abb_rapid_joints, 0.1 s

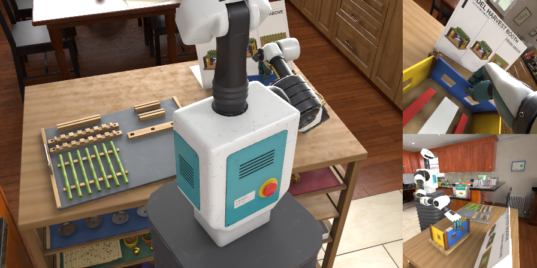R joints 28 41 67 36 -57 2, 552 -572 124, 11 0 -99, 96 -28 10, 0, tips 15 41 124, 20 55 125, 3 53 125, -12 50 121, -28 50 109. Torso joints 455. Base. Camera -574 408 1076, 65 -40 -64, -54 -84 -2
MoveAbsJ [28.2,40.9,67.2,36.3,-57.2,1.6], vmax, fine, tool0;
g_MoveTo 0.0;
Set_thumb [15.2,41.0,124.1];
Set_index [19.6,55.1,125.5];
Set_middle [3.0,52.8,124.8];
Set_ring [-12.4,50.4,121.2];
Set_little [-27.6,49.9,108.5];
Set_torso [454.6];
Set_base [0.0,0.0,0.0];

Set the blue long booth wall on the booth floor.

MoveAbsJ [28.2,40.8,66.9,36.2,-57.0,1.5], vmax, fine, tool0;
Set_thumb [16.1,50.5,120.6];
Set_index [19.6,48.1,122.5];
Set_middle [3.5,50.3,123.8];
Set_ring [-12.4,48.8,120.7];
Set_little [-27.4,49.5,108.6];
